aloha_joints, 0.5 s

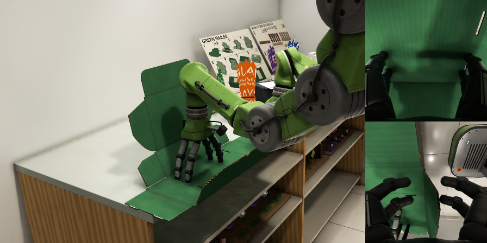R joints 6 -24 52 84 142 139 -55, 436 -174 828, 8 24 -97, -100 0 -8, 47, tips 18 -32 130, 18 31 131, -18 31 130, -18 -31 131. L joints -19 17 27 62 130 133 60, 549 35 814, 1 0 -100, -1 100 0, 126, tips 18 75 146, 18 -75 146, -18 -74 146, -18 74 147. Torso joints 688. Base. Camera -118 853 1297, 63 -71 -31, -76 -64 -7
[-0.334, 0.300, 0.464, 1.082, 2.277, 2.330, 1.049, 1.00, 0.018, 0.075, 0.146, 0.018, -0.075, 0.146, -0.018, -0.074, 0.146, -0.018, 0.074, 0.147, 0.106, -0.419, 0.907, 1.471, 2.474, 2.426, -0.951, 0.37, 0.018, -0.032, 0.130, 0.018, 0.031, 0.131, -0.018, 0.031, 0.130, -0.018, -0.031, 0.131, 0.688, 0.000, 0.000, 0.000]

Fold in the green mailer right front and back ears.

[-0.331, 0.299, 0.441, 1.080, 2.304, 2.297, 1.060, 0.94, 0.017, 0.067, 0.149, 0.018, -0.068, 0.149, -0.018, -0.070, 0.148, -0.018, 0.070, 0.148, 0.060, -0.115, 0.882, 1.175, 2.453, 2.535, -0.960, 0.37, 0.018, -0.031, 0.130, 0.018, 0.031, 0.130, -0.018, 0.031, 0.130, -0.018, -0.031, 0.131, 0.687, 0.000, 0.000, 0.000]
